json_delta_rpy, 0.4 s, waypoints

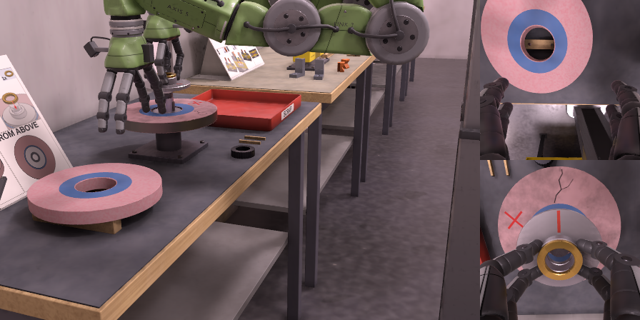R 618 0 192, 0 0 -100, 0 100 0, 40, tips 19 -28 145, 18 28 145, -18 27 145, -18 -28 145. L 511 311 180, 0 0 -100, 0 -100 0, 126, tips 18 74 147, 18 -74 147, -18 -74 147, -18 74 147. Base. Camera -55 1180 439, 36 -88 -33, -93 -37 -2

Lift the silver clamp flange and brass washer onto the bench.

{"right": {"position": {"x": -0.6, "y": -0.4, "z": 12.3}, "grip": 0.20, "thumb": {"thumb_x": -0.6, "thumb_y": 27.7, "thumb_z": -10.8}, "index": {"index_x": 1.0, "index_y": -39.0, "index_z": -19.0}, "middle": {"middle_x": 1.0, "middle_y": -39.0, "middle_z": -19.0}, "ring": {"ring_x": 1.0, "ring_y": 41.0, "ring_z": -19.0}}, "left": {"position": {"x": -0.5, "y": 0.1, "z": 0.2}, "rotation": {"roll": 0.0, "pitch": -0.1, "yaw": 0.0}}, "base": {"forward": 0.1, "left": 0.1, "turn_left": 0.0}}
